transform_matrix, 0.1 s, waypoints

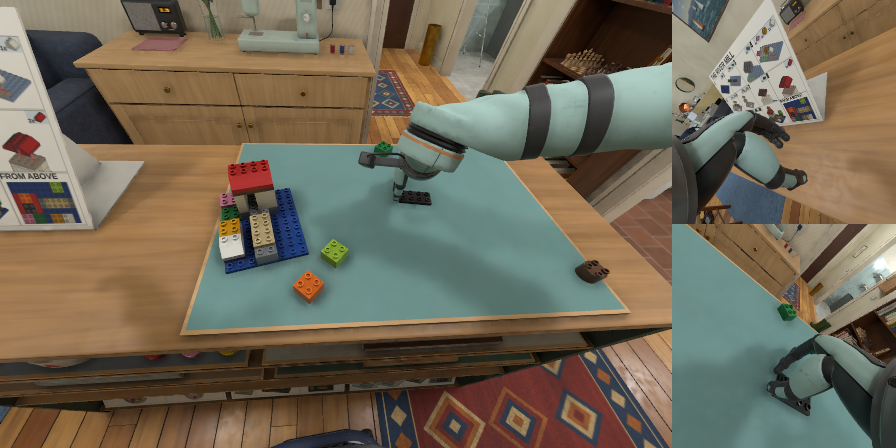R 586 -201 20, 0 1 -100, 91 -41 0, 30, tips 14 28 105, 18 51 105, 3 89 105. L 437 322 151, 0 0 -100, -77 -64 0, 44, tips 12 -11 104, 18 -67 105, 3 -67 105. Base. Head -9 32. Camera 250 -12 347, 63 -13 -77, -14 -99 5
right matrix: 0.411 0.912 0.000 0.586 0.912 -0.411 0.009 -0.201 0.008 -0.004 -1.000 0.020; gripper: 0.030; thumb: 0.014 0.028 0.105; index: 0.018 0.051 0.105; middle: 0.003 0.089 0.105
left matrix: 0.639 -0.769 0.000 0.437 -0.769 -0.639 -0.004 0.322 0.003 0.003 -1.000 0.151; gripper: 0.044; thumb: 0.012 -0.011 0.104; index: 0.018 -0.067 0.105; middle: 0.003 -0.067 0.105
base: 0.000 0.000 0.000
head: -0.149 0.551

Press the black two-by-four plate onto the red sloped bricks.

right matrix: 0.430 0.903 -0.003 0.579 0.903 -0.430 0.005 -0.241 0.004 -0.005 -1.000 0.019; gripper: 0.029; thumb: 0.012 0.027 0.104; index: 0.017 0.051 0.105
left matrix: 0.645 -0.764 0.001 0.437 -0.764 -0.645 -0.005 0.322 0.005 0.002 -1.000 0.151; gripper: 0.045; index: 0.018 -0.068 0.105
head: -0.144 0.544
